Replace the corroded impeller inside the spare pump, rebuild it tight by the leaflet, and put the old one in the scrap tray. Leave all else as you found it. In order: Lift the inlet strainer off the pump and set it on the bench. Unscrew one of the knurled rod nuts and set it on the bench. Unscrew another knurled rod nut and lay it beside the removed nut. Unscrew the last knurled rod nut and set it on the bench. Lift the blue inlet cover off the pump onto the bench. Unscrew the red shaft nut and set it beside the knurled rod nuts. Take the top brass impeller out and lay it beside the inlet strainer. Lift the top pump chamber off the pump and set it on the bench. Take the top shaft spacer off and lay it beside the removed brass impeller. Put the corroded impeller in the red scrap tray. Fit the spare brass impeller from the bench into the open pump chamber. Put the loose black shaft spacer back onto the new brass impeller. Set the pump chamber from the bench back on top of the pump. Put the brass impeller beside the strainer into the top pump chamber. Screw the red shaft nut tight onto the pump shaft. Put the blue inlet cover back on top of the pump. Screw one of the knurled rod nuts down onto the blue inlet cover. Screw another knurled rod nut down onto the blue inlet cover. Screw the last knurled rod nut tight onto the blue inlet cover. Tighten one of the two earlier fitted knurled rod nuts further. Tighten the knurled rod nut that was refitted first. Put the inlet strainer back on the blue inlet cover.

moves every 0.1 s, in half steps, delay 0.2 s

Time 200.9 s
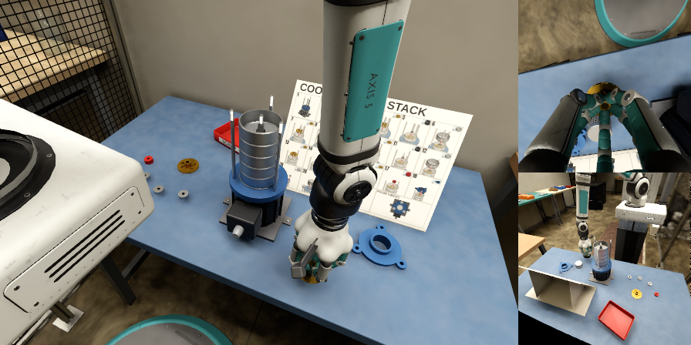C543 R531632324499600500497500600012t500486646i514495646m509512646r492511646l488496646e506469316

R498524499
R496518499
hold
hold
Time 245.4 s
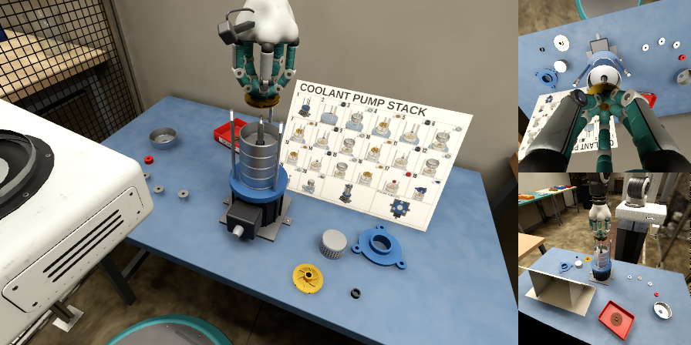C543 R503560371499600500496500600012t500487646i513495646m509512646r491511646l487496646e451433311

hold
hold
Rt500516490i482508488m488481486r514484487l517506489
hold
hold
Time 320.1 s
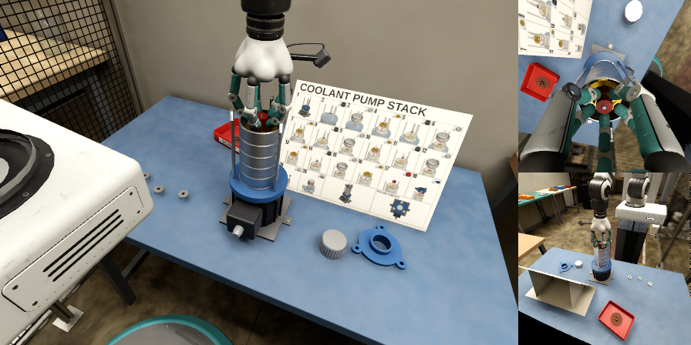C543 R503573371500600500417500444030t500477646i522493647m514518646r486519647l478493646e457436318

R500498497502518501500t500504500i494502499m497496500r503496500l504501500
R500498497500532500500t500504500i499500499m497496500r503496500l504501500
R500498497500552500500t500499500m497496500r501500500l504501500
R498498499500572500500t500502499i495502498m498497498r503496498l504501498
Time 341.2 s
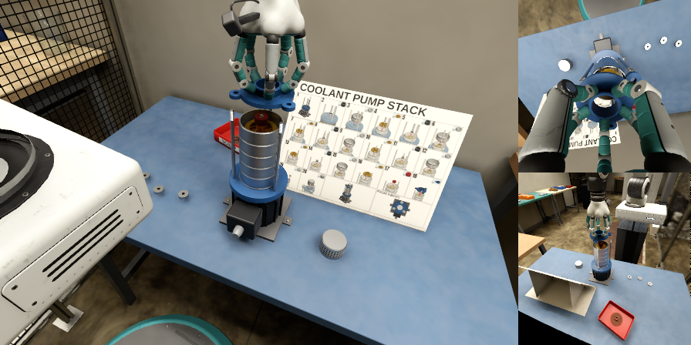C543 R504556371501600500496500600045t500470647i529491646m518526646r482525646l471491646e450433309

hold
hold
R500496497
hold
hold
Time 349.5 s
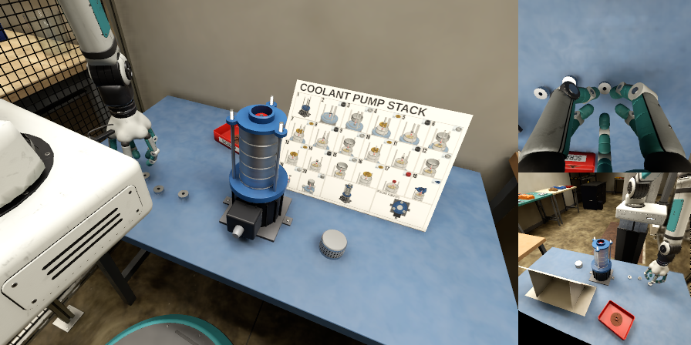C543 R421629400500600500497500600036t500474646i525492647m515521646r485521646l475492647e426469367

hold
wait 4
R500506497
R500516497
R500528497
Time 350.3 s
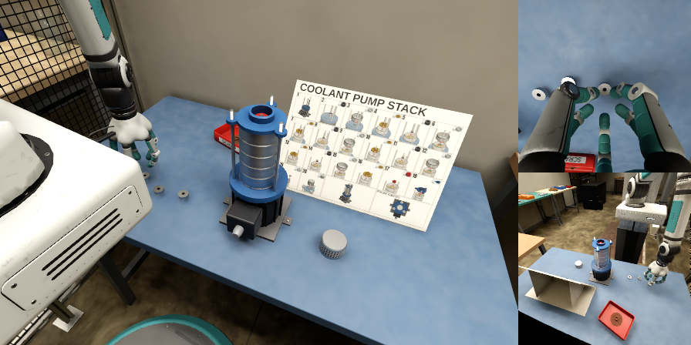C543 R421629400500600500496500600036t500474646i525492647m515521646r485521646l475492647e426470367

R500538497
R498542496500502500500
R501538496
R501526496
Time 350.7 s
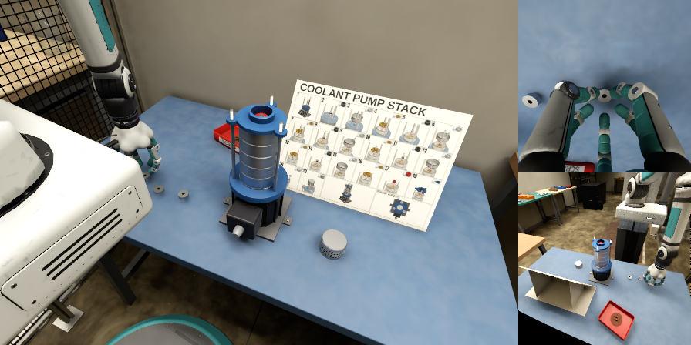C543 R421637399500600500497500600036t500474646i525492647m515521646r485521646l475492647e425475370

R500516497t500501500i498500500m500499500r501499500l502500500
R500508500t500504500i495501500m498497500r502497500l505501500
R501504498
Rt500504500i495502500m497497500r503497500l505502500
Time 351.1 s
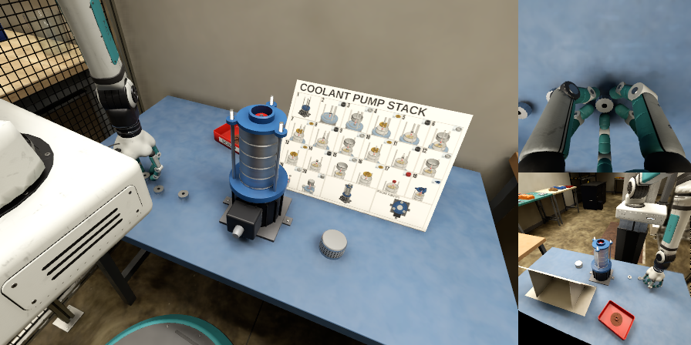C543 R421642399500600500497500600035t500475646i524492647m515521646r485521646l475492647e425481373

Rt500504500i495502500m497497500r503497500l505502500
Rt500504500i495502500m497497500r503497500l505502500
Rt500505500i499500499m498496500r502496500l501500499
Rt500501499i497501498m500499499r500499499l503501498
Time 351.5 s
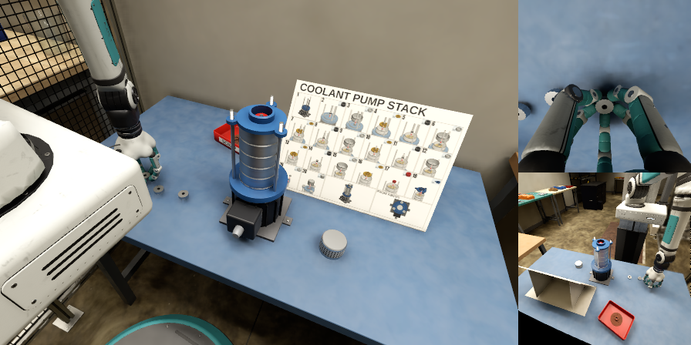C543 R421643399500600500497500600026t500480647i519494647m512517646r488517646l480494647e425481373

Rt500505497i490503495m496493496r504493496l510503495
Rt500510494i484505492m491488492r509488492l516505492
R500488497500498500500t500513493i481506489m489485490r511485490l519506489
R500472497500496500500
R501448498500488500500
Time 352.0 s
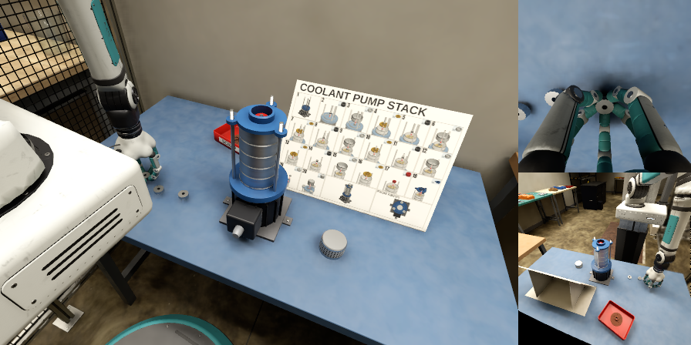C543 R421643399500600500497500600022t500481646i518495647m511516646r489516646l482494646e425481373

R501426498500478500500l518506490
R500410497500472500500t500511494
R500400497500468500500i482505490
R501394498500466500500
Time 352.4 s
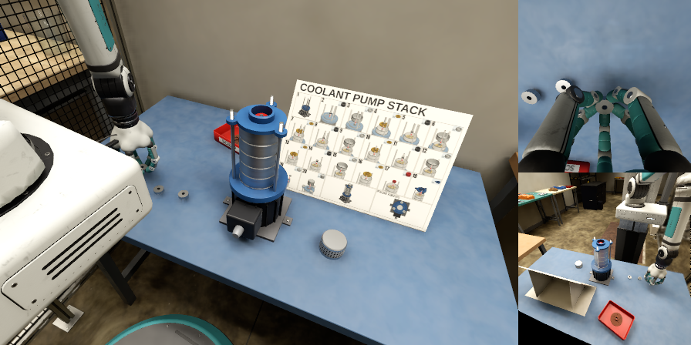C543 R421633399500600500488500599021t500482646i517495646m511515646r489515646l482494646e425472369

R501394498500464500500
R501396498500464500500
R501396498498466499500
R503394497498466499500
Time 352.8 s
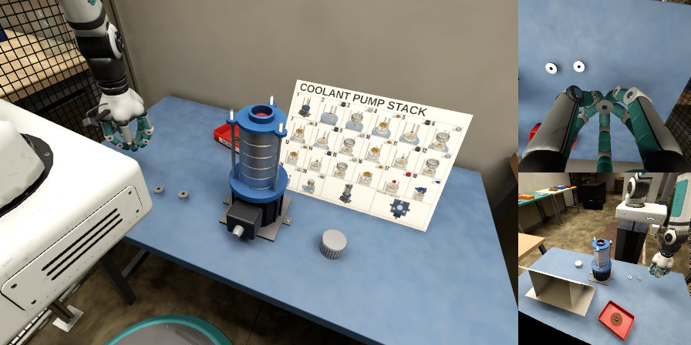C543 R421610399500600500463500593021t500482646i517495646m511515646r489515646l482494646e427455355

R507396495500464500500
R518398489499460502500
R530402484497458500500
R545410478498456499500
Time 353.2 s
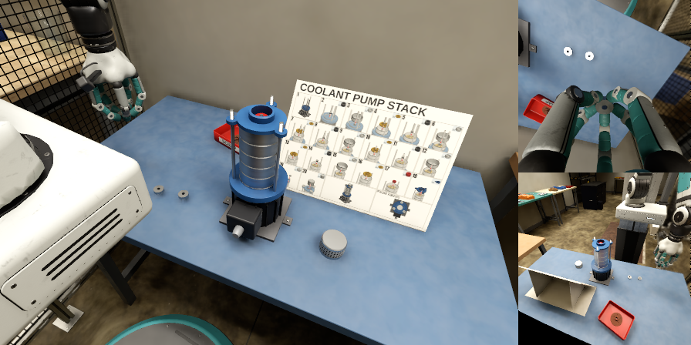C543 R421590399500600501443500582021t500482646i517495646m511515646r489515646l482494646e430443339

R559420474500456500500
R573436468500456500500
R582450463498456499500
R589466458498458499500
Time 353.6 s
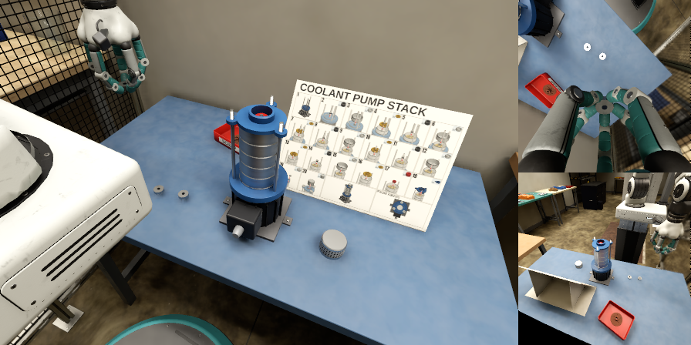C543 R431568395500600500417500556021t500482646i517495646m511515646r489515646l482494646e435434321

R593476456498462499500
R595484458500464500500
R596490456500466500500
R598492457500466497500
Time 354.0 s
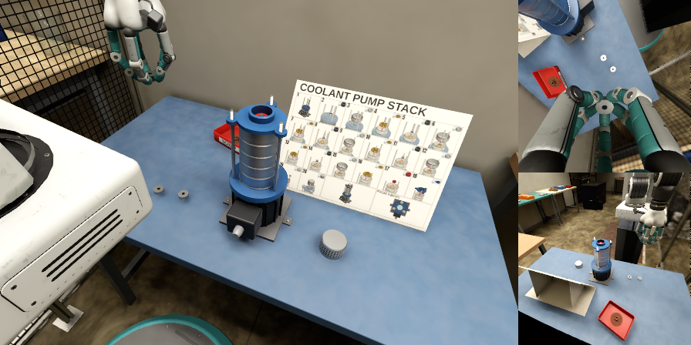C543 R449560386500600500404500528021t500482646i517495646m511515646r489515646l482494646e438431309

R598490457500466497500
R596490456500466497500
R597492455498466499500
R598492457498464499500
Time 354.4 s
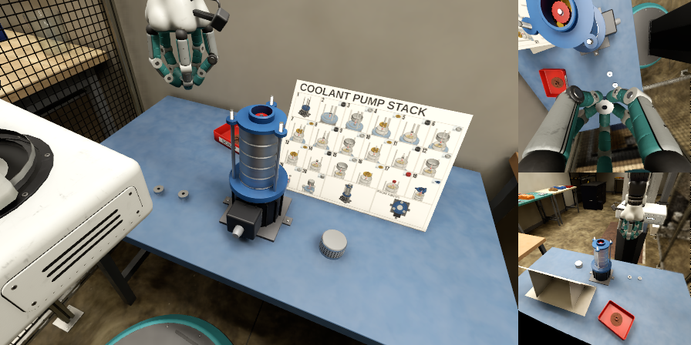C543 R467558379499600500400499505021t500482646i517495646m511515646r489515646l482494646e440431304

R598490457500464497500
R598490457500466497500
R596492456498468499500
R589498461498470499500i482504490m491486490r511487490
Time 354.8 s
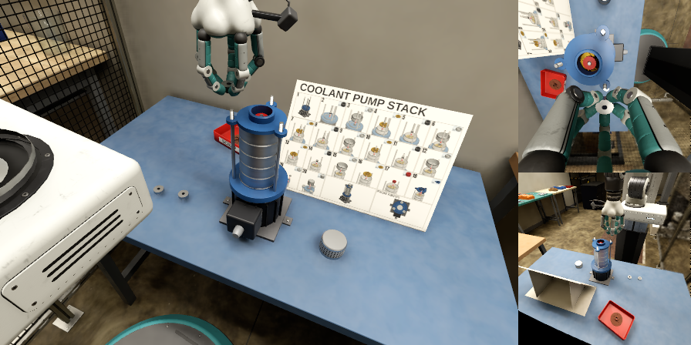C543 R491556368499600500403500476021t500482646i517495646m511515646r489515646l482494646e443431303

R576506468500474497500
R547516480500482497500
R521520491
R505514497
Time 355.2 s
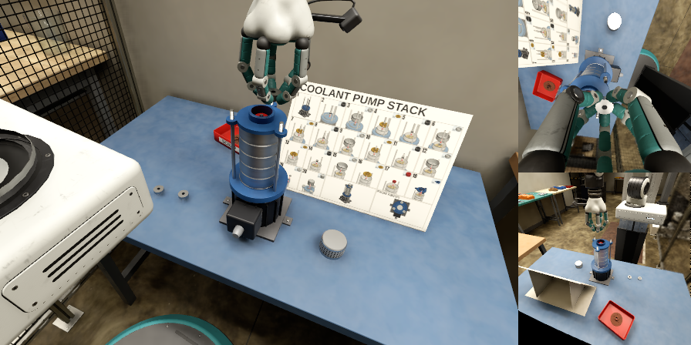C543 R507555361499600500410499457021t500482646i517494646m511515646r489515646l482494646e449432305

hold
hold
hold
hold
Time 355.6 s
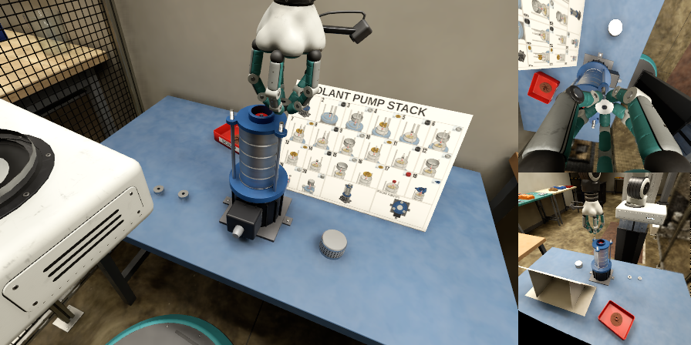C543 R512558359500600500412500452021t500481646i517494646m511515645r489515645l482494646e451432307

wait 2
R502506501
R502514501502498501500
R502518501
R501520498
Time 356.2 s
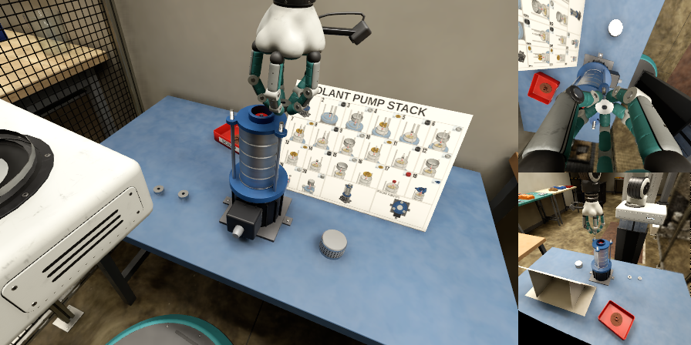C543 R512560359500600500412500452021t500481646i517494646m511515645r489515645l482494646e452433307

R500520497
R500518497
R500518497
R500518497
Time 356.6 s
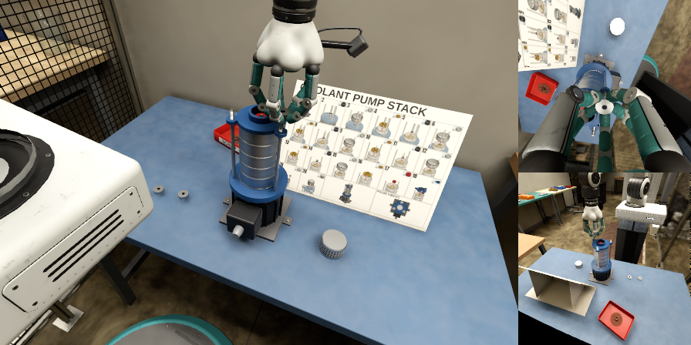C543 R512564360500600500413500451021t500481646i517494646m511515645r489515645l482494646e454433310

R501516498
R498514499
R498508499t500512493i483506490m490487491r510487491l518505490
hold
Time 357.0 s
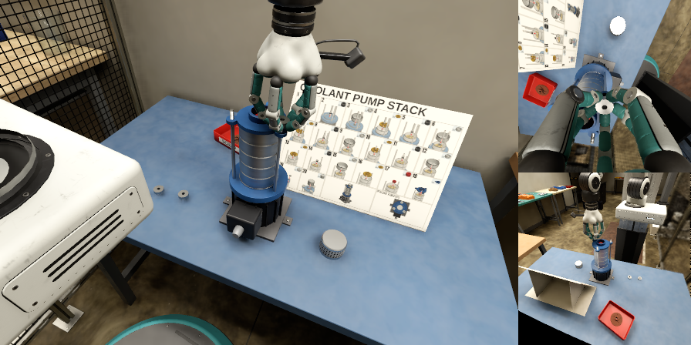C543 R512568360500600500413500451021t500482646i517494646m511515645r489515645l482494646e457434312

hold
R498500499500514500500
R501500498500532500500
R501500498500554500500
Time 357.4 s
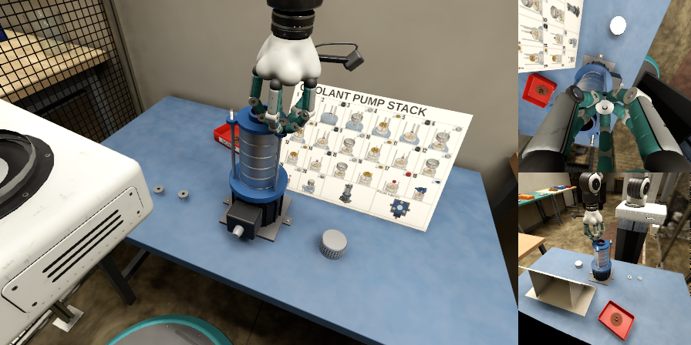C543 R512569360500600500412500452021t500482646i518494646m511515645r490516646l483494646e457435312

R498500499500574500500
R498500499500590500500
R500500500500600500500
R500500500500604500500
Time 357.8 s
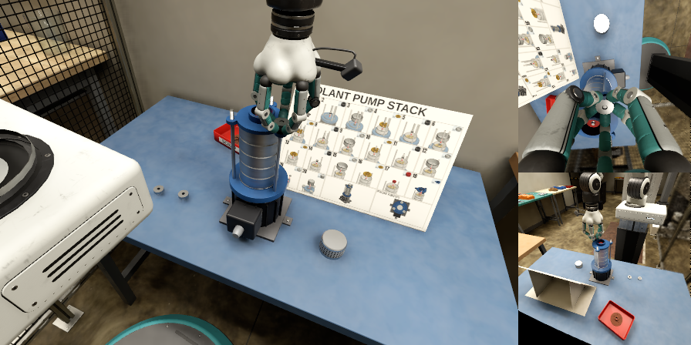C543 R512569360500600500400500496021t500482646i518494646m511515645r490516646l483494646e457435312

R500500500500606500500
R500500500502606501500
R500500500502606501500
R500500500500606500500
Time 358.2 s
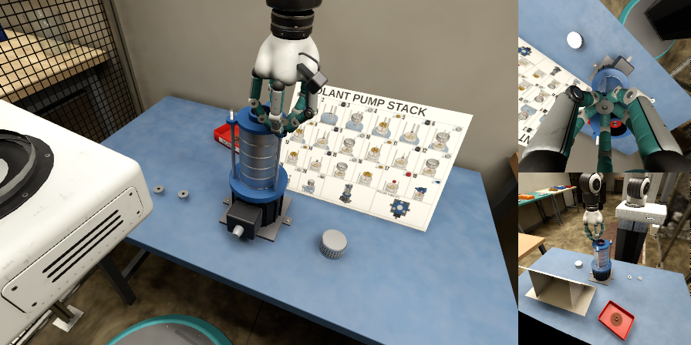C543 R512569360500600500426500568021t500482646i518494646m511515645r490516645l483494646e457435312

R500500500500606500500
R500500500500606500500
R500500500500606500500
R500500500502606501500t500512494m489487491r509486491l518504490
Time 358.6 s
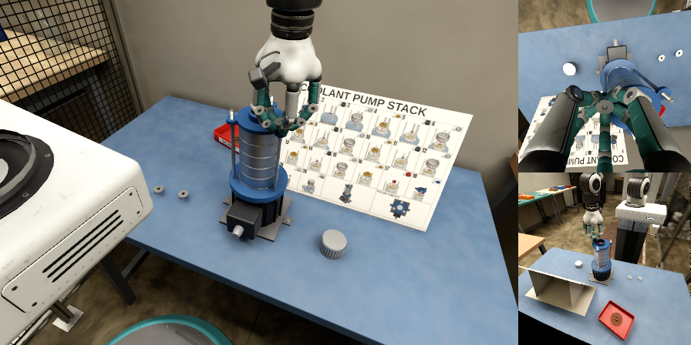C543 R512569359500600500487500599021t500482646i518494646m511515645r490516645l482494646e457435312

R500500500502606501500
R500500500500606500500
R501500498500604500500
R501500498500606500500
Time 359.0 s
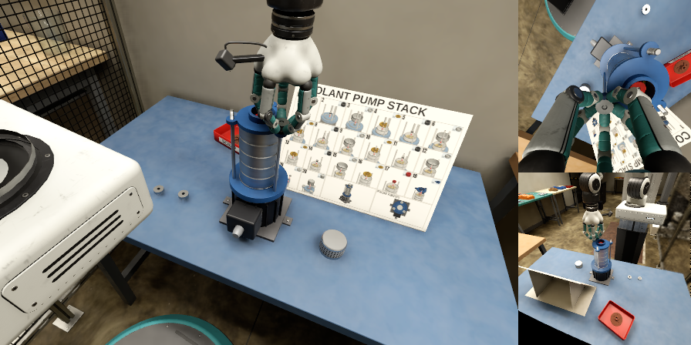C543 R512569360500600500569500572021t500481646i518495646m511515645r489515646l483494646e457435312

R501500498500606500500
R501500498501606498500
R501500498501606498500m491487491l517506490
R501500498500606500500
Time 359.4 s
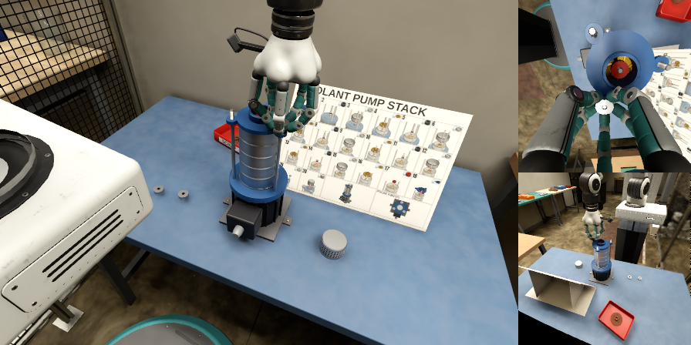C543 R512569360500600500600500501021t500481646i518495646m511515645r489515645l483494646e457435312

R501500498500606500500
R501500498500606500500
R501500498500606500500
R501500498500606500500
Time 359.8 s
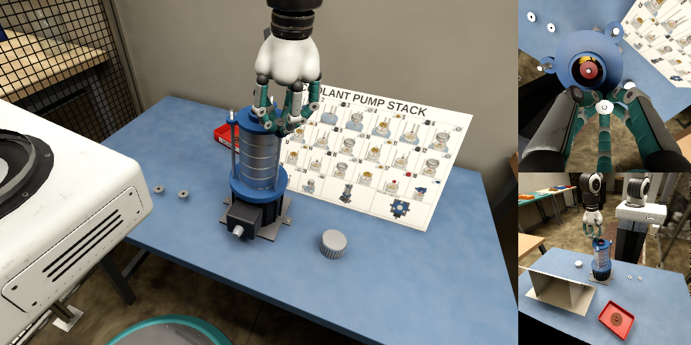C543 R512569360500600500577500437021t500482646i517495646m511515645r489515646l482494646e457435312

R501500498500604500500
R500500497500604500500
R500500497500598500500
R498500499500588500500t500510495i485504492m492489493r509488492l515504492
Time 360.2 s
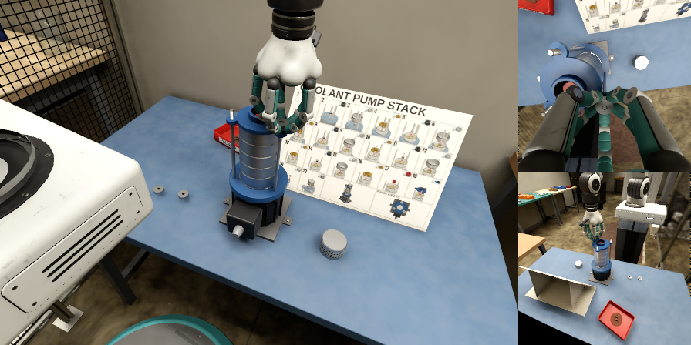C543 R512569360499600500500500400021t500482646i517495646m511515645r489515646l482494646e458435312

R498500499500568500500t500504498i494502497m496495497r504495497l507502497
R501500498500546500500t500499500i499500500m499500500r499500500l499500500
R501500498500524500500i501500500m500501500r499500500
Rt500499500r499500500
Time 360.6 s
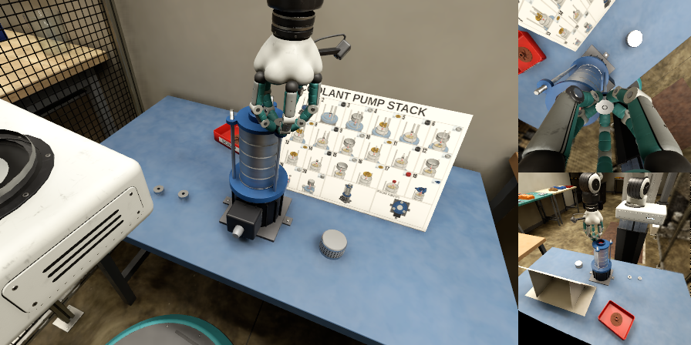C543 R512569360500600500448500415022t500481646i518494646m511516646r489516646l482494646e457435312

R498500499t500499500i501500500m500500499l500499500
Rt500498500i502499500m501501500r499501500l498499500
Rt500497499i503499499m502502499r498502499l497499499
Rl497499499
R500498497500494500500t500499500i501500500m501501500r499501500
